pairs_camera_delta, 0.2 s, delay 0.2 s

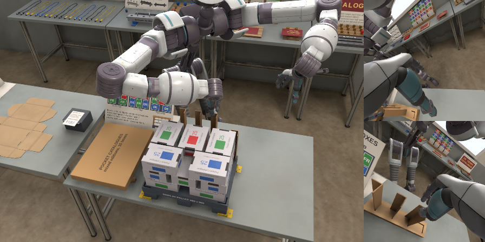R 162 -54 1666, 5 74 67, 29 -65 70, 20, tips 22 38 153, 30 78 155, 6 78 154. L 526 -141 1612, -2 77 64, 21 63 -75, 119, tips 22 14 152, 30 -130 153, 6 -130 155. Base. Camera 2035, -5 -74 -67

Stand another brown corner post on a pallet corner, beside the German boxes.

R: position x=+0 y=+4 z=+2 rotation rx=+0.0 ry=-0.4 rz=-0.3 thumb thumb_x=+0 thumb_y=+0 thumb_z=-1 index index_x=+0 index_y=+0 index_z=+0 middle middle_x=+0 middle_y=+1 middle_z=+0 | L: position x=+0 y=+0 z=+0 thumb thumb_x=+0 thumb_y=+0 thumb_z=+0 index index_x=+0 index_y=+1 index_z=+0 middle middle_x=+0 middle_y=+0 middle_z=+0 | base forward=+0 left=+0 turn_left=+0.0
